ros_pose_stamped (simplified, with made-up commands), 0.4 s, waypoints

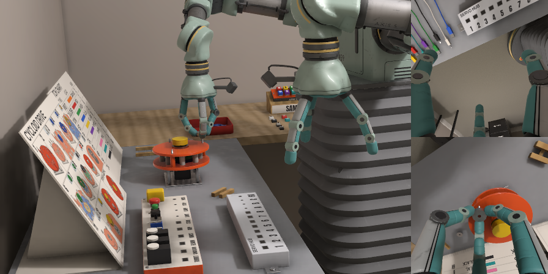R 474 -84 116, 0 0 -100, 88 47 0, 19, tips 0 -18 146, 15 9 146, -15 8 145. L 378 508 209, 0 0 -100, 0 -100 0, 142, tips 0 82 147, 71 -41 147, -71 -41 147. Base. Camera 780 1525 494, -19 -95 -23, -98 21 -6
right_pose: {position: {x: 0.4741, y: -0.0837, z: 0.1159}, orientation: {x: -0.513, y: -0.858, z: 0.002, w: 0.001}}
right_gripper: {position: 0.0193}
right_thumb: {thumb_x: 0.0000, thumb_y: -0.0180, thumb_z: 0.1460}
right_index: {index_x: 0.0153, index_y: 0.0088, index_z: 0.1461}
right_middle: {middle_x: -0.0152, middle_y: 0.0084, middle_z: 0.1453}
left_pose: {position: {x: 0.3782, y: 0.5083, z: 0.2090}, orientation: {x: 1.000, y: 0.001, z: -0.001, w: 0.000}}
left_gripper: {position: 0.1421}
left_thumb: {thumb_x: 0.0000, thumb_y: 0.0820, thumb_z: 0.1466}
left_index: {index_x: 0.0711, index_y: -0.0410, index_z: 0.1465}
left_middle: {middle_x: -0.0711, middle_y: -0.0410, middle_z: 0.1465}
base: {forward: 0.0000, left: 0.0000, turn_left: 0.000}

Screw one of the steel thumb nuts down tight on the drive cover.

right_pose: {position: {x: 0.4737, y: -0.0831, z: 0.1123}, orientation: {x: -0.514, y: -0.858, z: 0.001, w: 0.000}}
right_gripper: {position: 0.0039}
right_thumb: {thumb_x: 0.0000, thumb_y: -0.0125, thumb_z: 0.1438}
right_index: {index_x: 0.0073, index_y: 0.0027, index_z: 0.1420}
right_middle: {middle_x: -0.0107, middle_y: 0.0057, middle_z: 0.1432}
left_pose: {position: {x: 0.3784, y: 0.5089, z: 0.2086}, orientation: {x: 1.000, y: 0.001, z: -0.001, w: 0.000}}
base: {forward: 0.0002, left: 0.0001, turn_left: 0.000}
